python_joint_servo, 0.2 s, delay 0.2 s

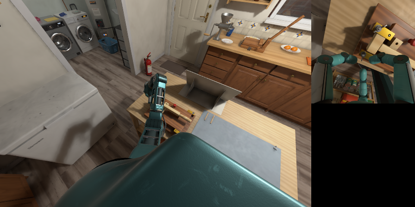R joints 60 41 78 33 -93 132, 397 -434 167, 1 0 -100, -100 5 -1, 32, tips 0 -24 136, 21 12 137, -21 12 137. Torso joints 765. Base. Head -53 54. Camera 74 -59 791, 35 -47 -81, -80 -60 0
arm.servo_j([1.054, 0.708, 1.359, 0.580, -1.631, 2.301])
arm.gripper.move(0.032)
arm.move_thumb(0.000, -0.024, 0.136)
arm.move_index(0.021, 0.012, 0.137)
arm.move_middle(-0.021, 0.012, 0.137)
torso.move(0.765)
base.move(0.000, 0.000, 0.000)
head.move(-0.925, 0.942)

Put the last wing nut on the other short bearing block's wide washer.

arm.servo_j([1.054, 0.734, 1.387, 0.583, -1.678, 2.332])
arm.move_middle(-0.022, 0.013, 0.137)
